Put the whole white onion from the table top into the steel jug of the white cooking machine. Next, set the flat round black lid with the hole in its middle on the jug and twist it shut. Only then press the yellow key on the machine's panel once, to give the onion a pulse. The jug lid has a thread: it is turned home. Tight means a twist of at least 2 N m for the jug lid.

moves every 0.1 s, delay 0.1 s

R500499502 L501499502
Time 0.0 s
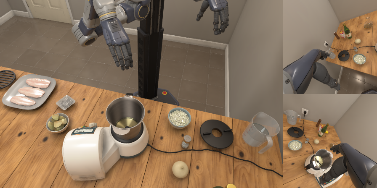C550 R481617392500600500550500413096t515488623i521606624m504606625r487607622l472604602e432627445 L567608433500600500450500587096t515512623i521394624m504394625r487393622l472396602e620588483

R500502502 L500502502
R501509502e500510500 L500510502e500510499
R501517502e501518499 L500518502e500518500
R501520501e501521499 L501521501e500522500
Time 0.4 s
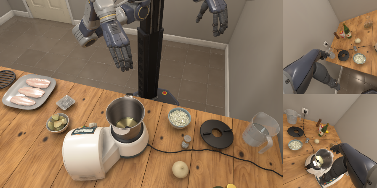C550 R480620393500600500550500413096t515488623i521606624m504606625r487607622l472604602e432629446 L567611433500600500450500587096t515512623i521394624m504394625r487393622l472396602e620590483

R501518501e500519499 L501518501e499520500
R500512502e500513499 L501512502e499514500
hold
L500499503
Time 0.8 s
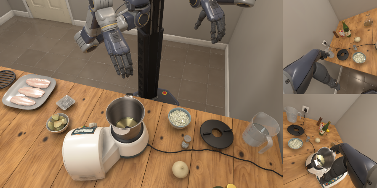C550 R480627392500600500550500413096t515488623i521606624m504606625r487607622l472604602e432637445 L567618433500600500450500587096t515512623i521394624m504394625r487393622l472396602e620598483

hold
hold
R501499501
R503501499
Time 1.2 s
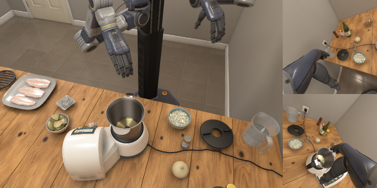C550 R480627393500600500550500413096t515488623i521606624m504606625r487607622l472604602e432637445 L567618433500600500450500587096t515512623i521394624m504394625r487393622l472396602e620598483

R508506494499500500500e499498501
R514511488499501500500e496495504
R519515482498502499500e497493503
R524520476498502499500e504501494
